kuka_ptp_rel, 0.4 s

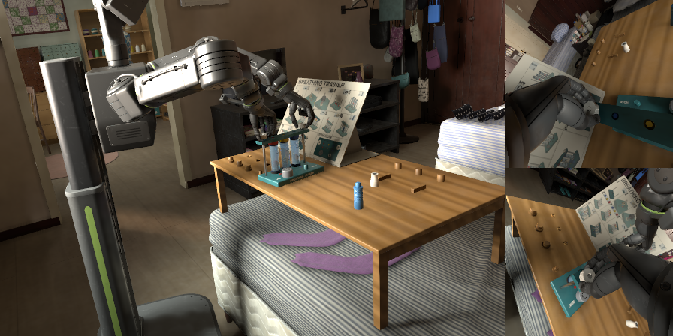R joints 114 51 -118 128 75 -44 38, 441 -99 376, -2 -2 -100, 70 71 -4, 21, tips 12 26 103, 18 59 106, 3 61 105, -11 54 102, -23 56 92. L joints 107 11 -115 81 80 -47 54, 602 -42 376, -1 1 -100, -91 42 2, 21, tips 13 -23 104, 19 -56 105, 5 -58 105, -8 -34 53, -18 -33 48. Torso joints 675. Base. Camera 107 -1346 698, 22 92 -31, 96 -26 -10

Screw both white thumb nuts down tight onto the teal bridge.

R: PTP_REL {A1 2.58, A2 -16.46, A3 -0.50, A4 -0.42, A5 0.80, A6 -28.68, A7 53.55}
R: GRIP(6.2)
R: SET_thumb({thumb_x -0.4, thumb_y -1.0, thumb_z 0.7})
R: SET_index({index_x 0.9, index_y 0.3, index_z -1.1})
L: PTP_REL {A1 -13.45, A2 -3.40, A3 20.14, A4 -23.28, A5 28.30, A6 -19.25, A7 -77.84}
L: GRIP(5.9)
L: SET_thumb({thumb_x 0.0, thumb_y -1.3, thumb_z -0.9})
L: SET_ring({ring_x 0.0, ring_y 0.0, ring_z -1.3})
L: SET_little({little_x -0.5, little_y 0.0, little_z -1.9})
